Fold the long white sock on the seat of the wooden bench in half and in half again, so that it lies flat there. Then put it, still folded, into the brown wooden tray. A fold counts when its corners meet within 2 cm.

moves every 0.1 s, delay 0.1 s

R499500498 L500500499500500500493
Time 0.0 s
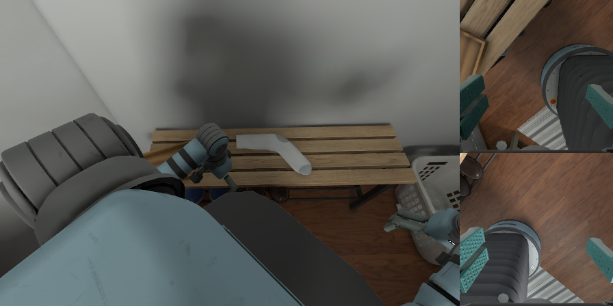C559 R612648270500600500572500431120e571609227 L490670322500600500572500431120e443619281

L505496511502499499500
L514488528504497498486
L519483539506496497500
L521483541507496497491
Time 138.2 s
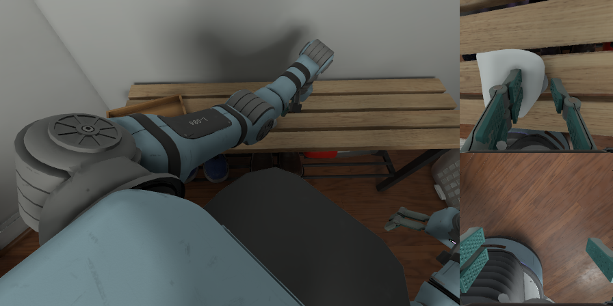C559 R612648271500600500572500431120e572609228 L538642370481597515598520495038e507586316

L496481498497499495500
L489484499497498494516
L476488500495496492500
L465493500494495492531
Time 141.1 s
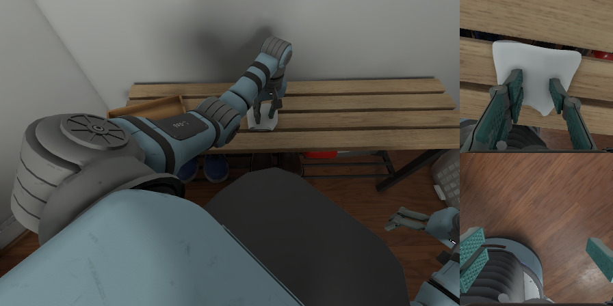C559 R612648271500600500572500431120e572609228 L528648370500600500598500519037e492595320

L498507498500500500500
hold
L498506498
L498505498
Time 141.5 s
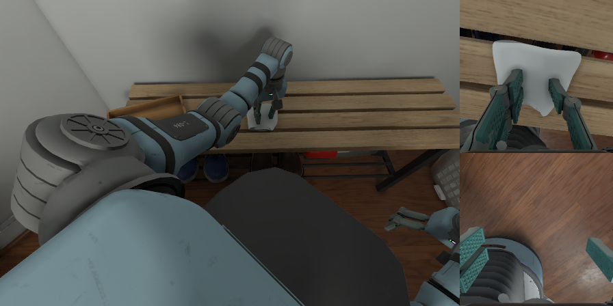C559 R612648271500600500572500431120e572609228 L528648370500600500598500519037e492595320

L498496498
L497486499500500500506
L495481500500501500500
L492478501500503500526
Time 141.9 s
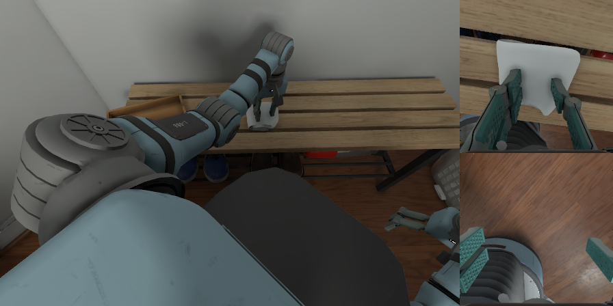C560 R612648271500600500572500431120e572609228 L527643370500600500598500519043e491595320

L486478502500507500500
L481480503499509500500
L485488502499507500500
hold
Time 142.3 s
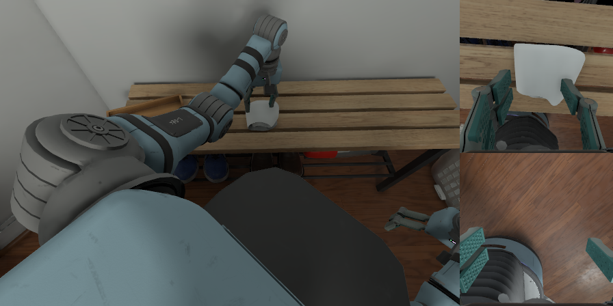C559 R612648271500600500573500431120e572609228 L522634371500600500600500509065e488594322

hold
hold
L499499498
L500501498500500501493
L504507498500500507500
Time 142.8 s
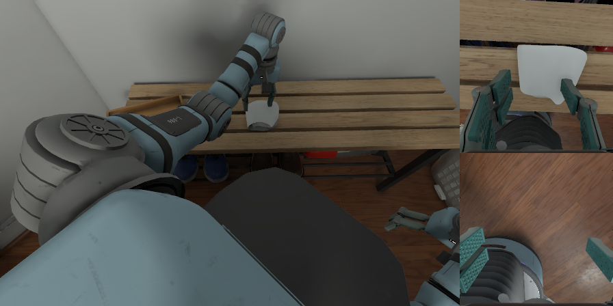C559 R612648271500600500572500431120e572609228 L521634371500600500600500507065e487594323

L507514497499501513491
L505516495499502513500
L502516495501501510500
L500516497501501506500
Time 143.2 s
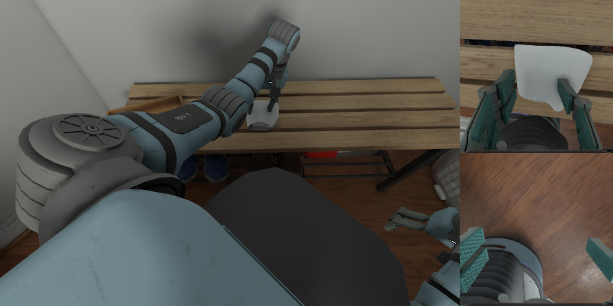C560 R612648271500600500572500431120e571609228 L523640371485599497599515506056e496589322

L499515497501500501500
L498512497502500492500
L497510498502500485500
L496510499502500483500
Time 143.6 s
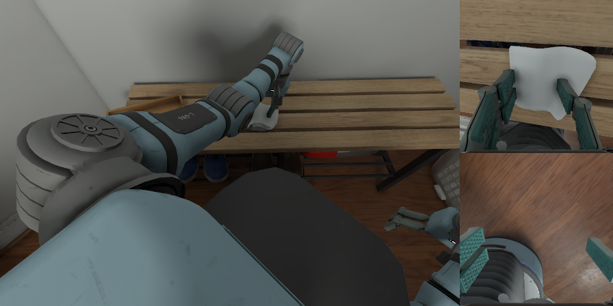C559 R612648271500600500573500431120e572609228 L524646371484599499599516506056e496590321

L496510499501500484500
L497507499500500489500
L498505499
hold
